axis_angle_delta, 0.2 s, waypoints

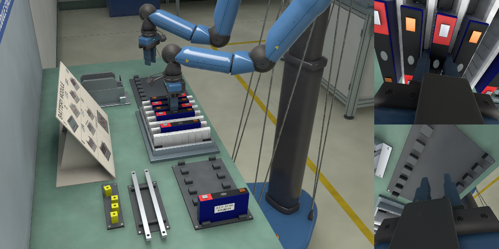R 334 -499 118, 0 0 -100, -92 -40 0, 28. L 453 -128 84, 0 0 -100, 35 94 0, 26. Base. Camera 1218 1067 895, -48 -70 -53, -82 57 0

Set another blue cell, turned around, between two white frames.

right position: 0.0 0.0 0.0
left position: 0.0 0.0 0.3; gripper: 1.5
base: 0.0 0.0 0.0
